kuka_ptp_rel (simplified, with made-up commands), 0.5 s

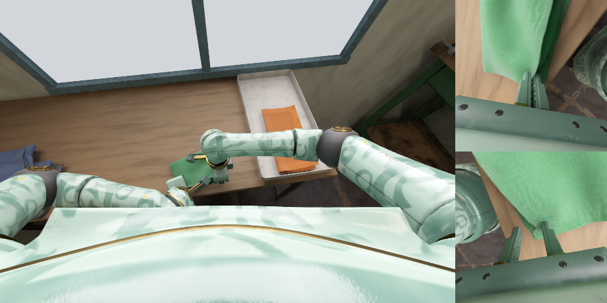R joints 54 7 -94 90 86 -100 17, 303 27 799, -9 -2 -100, 98 18 -9, 34. L joints 40 37 -103 127 43 -120 72, 254 150 811, 43 13 -89, -82 -36 -45, 3. Torso joints 390. Base. Head 0 64. Camera 110 0 1405, 44 0 -90, 0 -100 0

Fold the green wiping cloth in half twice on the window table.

R: GRIP(34.1)
L: PTP_REL {A1 -2.97, A2 -1.74, A3 -0.56, A4 -1.03, A5 -3.26, A6 -5.86, A7 3.21}
L: GRIP(0.0)
